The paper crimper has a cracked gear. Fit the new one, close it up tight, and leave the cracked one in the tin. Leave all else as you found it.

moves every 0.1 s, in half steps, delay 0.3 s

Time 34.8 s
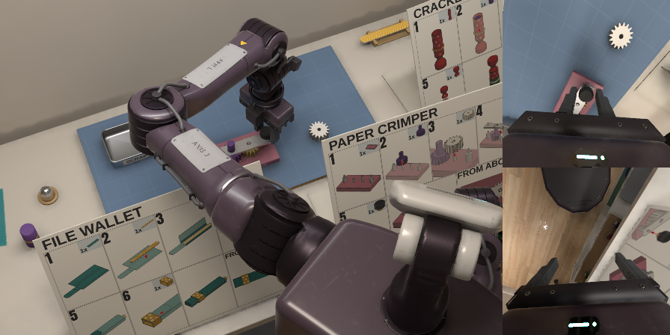C559 R586862415500600500420500560110e594839330 L501870495500600500556500417036e457779439

L501498497500530500500
L501498497500470500500
L501498496500416500500
L501498497502394499500
L501498497500392500500
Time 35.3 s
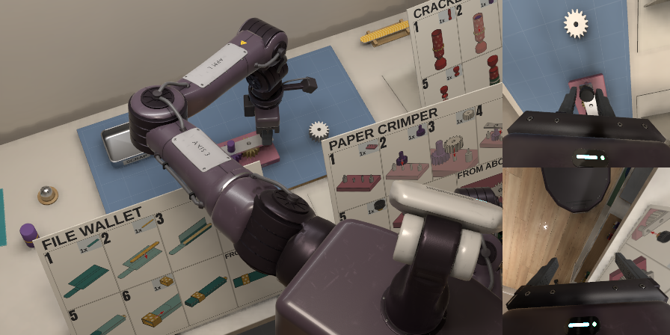C559 R586862415500600500420500560110e594839330 L501870494500600500525500403027e457778440

L501498497500392500500
L501498497502390499500
L501498497502390499500
L501498497500392500500
L501498497500392500500e503500503
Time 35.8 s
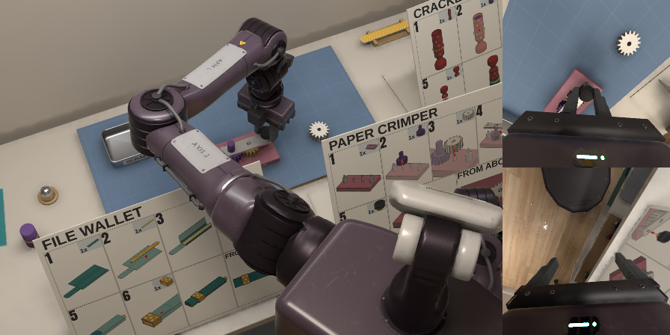C559 R586862415500600500420500560110e594839330 L500870494500600500593500463027e457779439

L501498497502392499500
L501498497500392500500
L501498497500390500500
L501498497500390500500
L501498497500392500500
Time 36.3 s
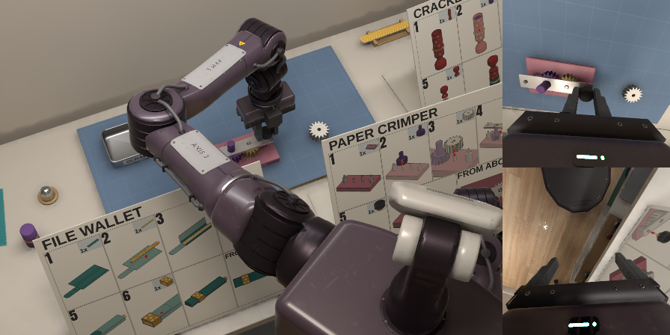C559 R586862415500600500420500560110e594840330 L500870494500600500579500561027e457780439

L501498497500392500500
L501498497500392500500
L501498497500390500500
L501498497500390500500
L501498497500392500500
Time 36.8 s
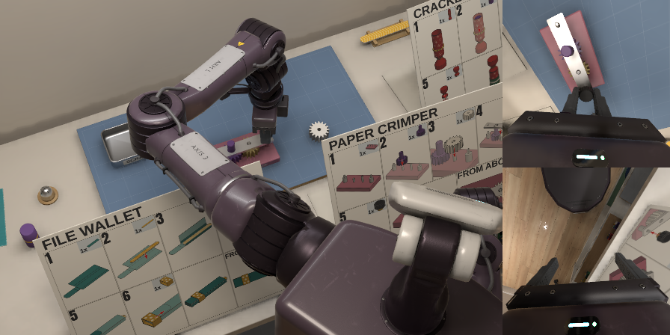C559 R586862415500600500420500560110e594840330 L500870494500600500476500597027e457781439

L501498497500392500500
L501498497500392500500
L501498497500396500514
L501496497500428500509
L501496497500470500500
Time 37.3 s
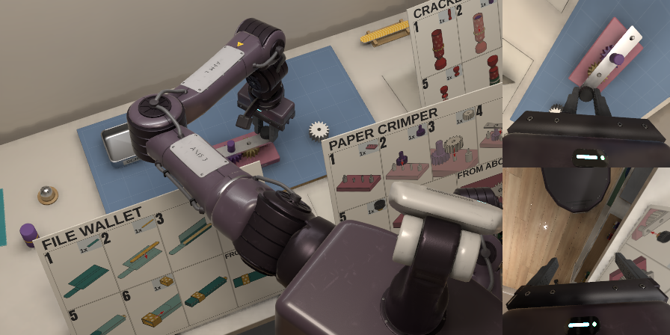C559 R586862415500600500420500560110e594840330 L500870494500600500404500529027e457782438

L501498497500530500500
L501498497500582500500
L501498497500604500500
L499498496500608500500
L499498496500606500500
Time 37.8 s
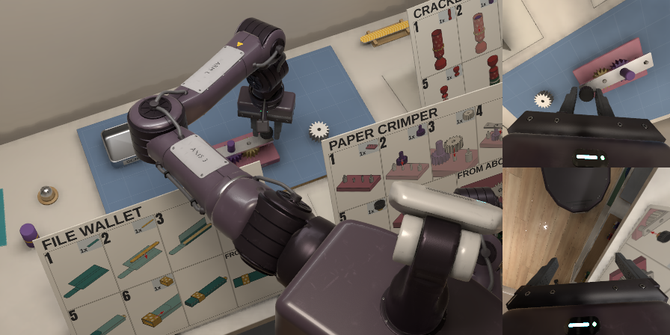C559 R586862415500600500420500560110e594840330 L501870494500600500407500536036e457783438

L499498496500606500500
L499498498500606500500e504492505
L501496497502608499500
L501496496502608499500
L498498494501600502485
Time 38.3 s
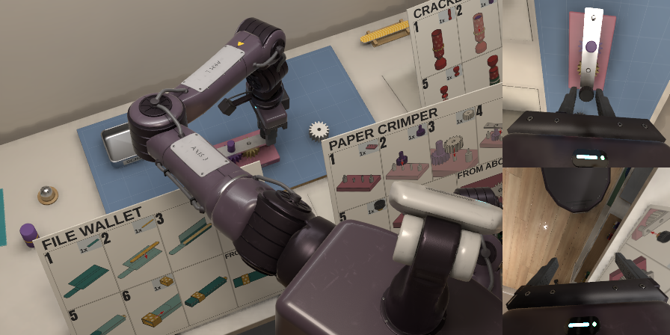C559 R586862415500600500420500560110e594840330 L500870494500600500482500598036e457781439

L499498498501570502500
L501498497500530500500
L501498497500470500500
L499498498500418500500
L499498496500396500500
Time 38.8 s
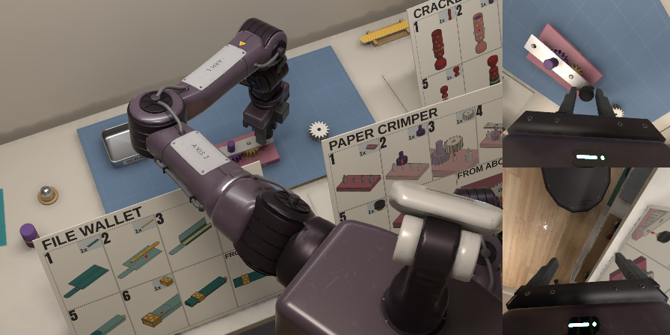C559 R586862415500600500420500560110e594840330 L501870494500600500552500585030e457780439

L499496496500394500500
L501498496500394500500
L501498496500392500500
L501498496500392500500
L501498496500394500500
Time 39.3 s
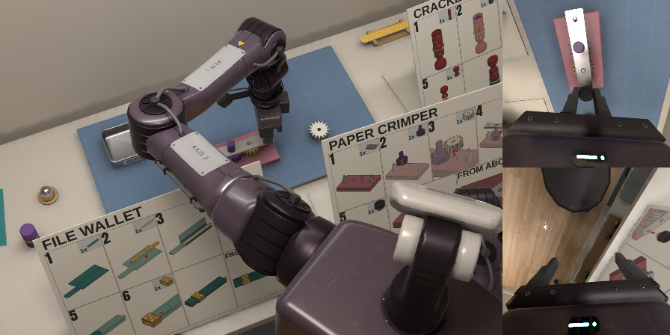C559 R586862415500600500420500560110e594840330 L500870494500600500465500594027e457781439

L501498496500394500500
L501496496500400500500
L501492496500428500500
L501490496500462500500
L501492496500484500500
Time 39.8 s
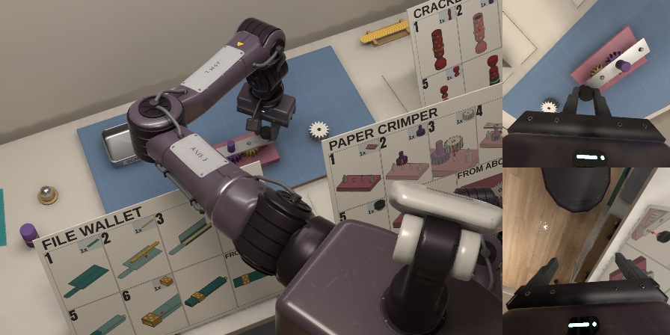C559 R586862415500600500420500560110e594840330 L500870494500600500401500513027e457783438

hold
hold
hold
hold
L502482499500506500500
L505470503500514500500e504486507
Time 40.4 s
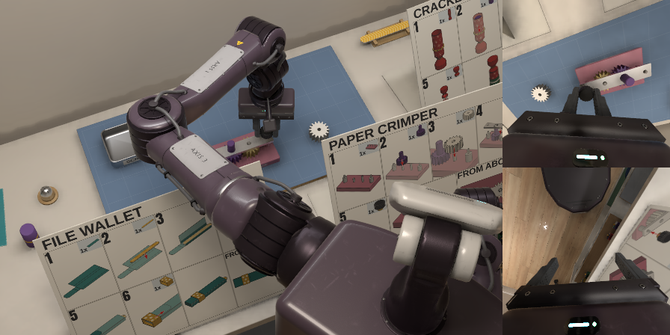C559 R586862415500600500420500560110e594840330 L501869494500600500400500502027e457783438

L509474508500524500500e510486511
L515484514500532500500e518496515
L519492519500536500500e525502519
L523496524500538500500e532502521
L523500526500538500500e535498524
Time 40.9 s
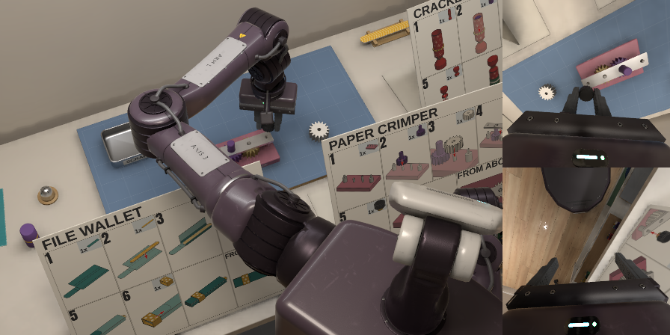C559 R586862415500600500420500560110e594840331 L503864497500600500403500523027e459780440

L523504526502536499500e535502522
L520508523502536499500e533508518
L516514516501536502500
L512522511503536501500
L509528508502538499500
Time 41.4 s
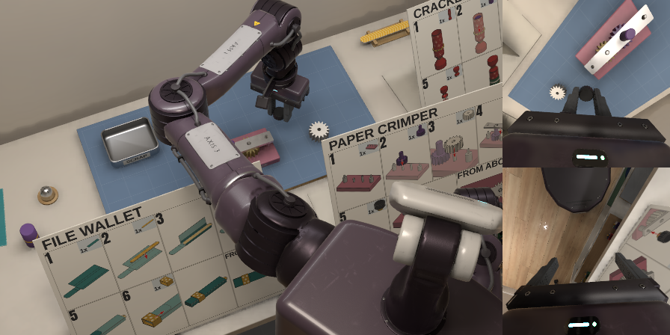C559 R586862415500600500420500560110e594840330 L509866505500600500417500556027e467781446

L503534503500538500500
L500536500500536500500
L501534497500536500500
L501528497502536499500
L499524496502530499500
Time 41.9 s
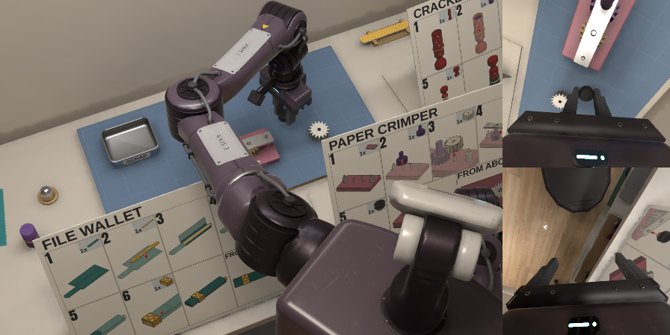C559 R586862415500600500420500560110e594840330 L510874507500600500439500579027e472784448

L499520496500520500500
L501514497500510500500
L501508497500504500515
L501504496
L503502495
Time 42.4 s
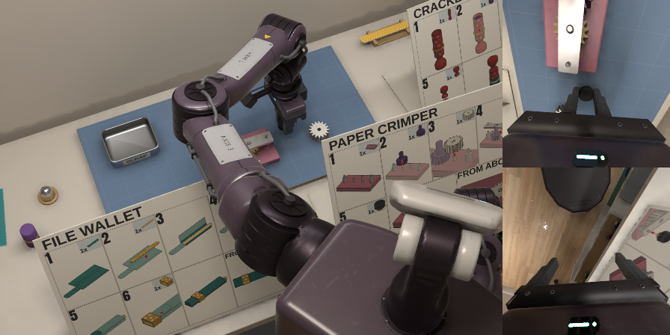C559 R586862415500600500420500560110e594840330 L510881507500600500460500592027e474786448

hold
hold
hold
hold
hold
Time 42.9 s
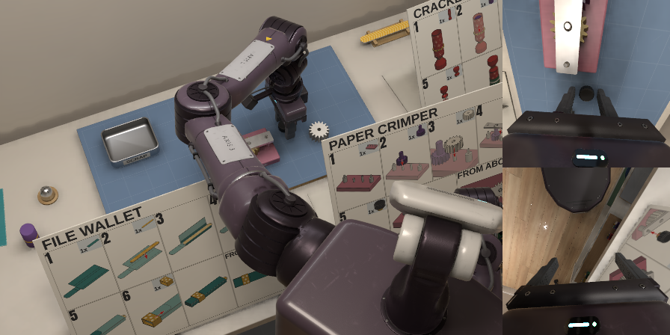C559 R586862415500600500420500560110e594840330 L511882507500600500460500592042e474786448

L501478496
L501456496
L497436497
L494426494
L483434487
L467450477500502500500
L445468461
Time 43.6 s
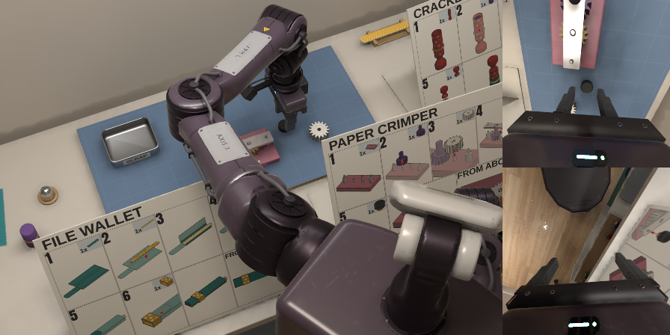C559 R586862415500600500420500560110e594840330 L510868506501600500460500592042e470782447

L428480448500502500505
L420490444
L420496444
L422498448
L425500451500502500497
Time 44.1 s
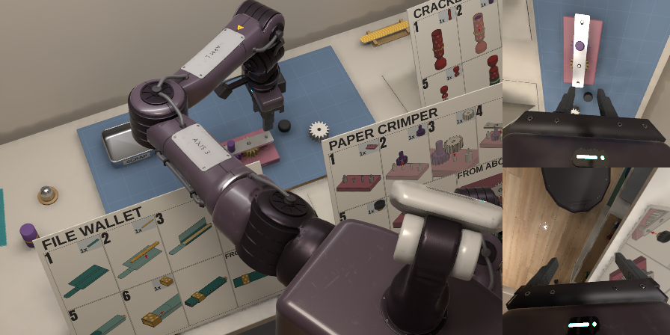C559 R586862415500600500420500560110e594840330 L492862494500600501461500592047e454773437

L438506459
L455512471
L476520485
L492524494
L499516498
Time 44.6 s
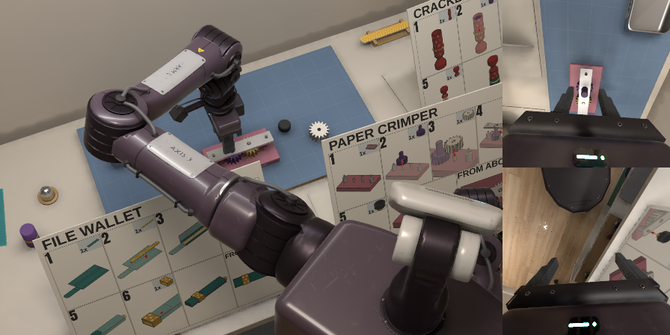C559 R586862415500600500420500560110e594840330 L476864485500600501462500593044e443762426

hold
hold
hold
hold
hold
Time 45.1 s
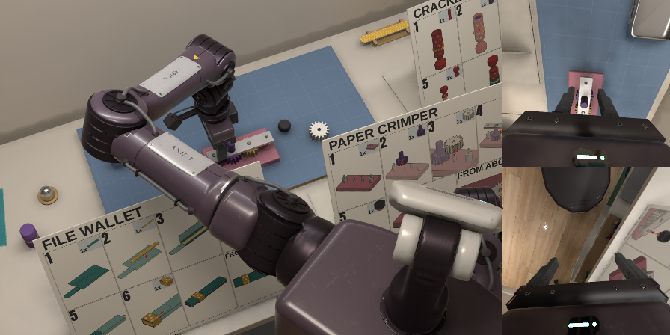C559 R586862415500600500420500560110e594840330 L475867484500600500462500593044e443763426

L499514498500500500496
L499528496
L498528494
L501522496500500500472
L501512496
hold
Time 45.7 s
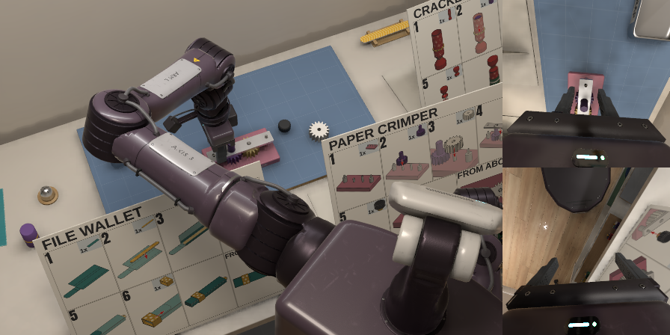C559 R586862415500600500420500560110e594840330 L474872484500600500462500593044e444764427

L501500497
hold
hold
L501492497
L501484497
L501468497
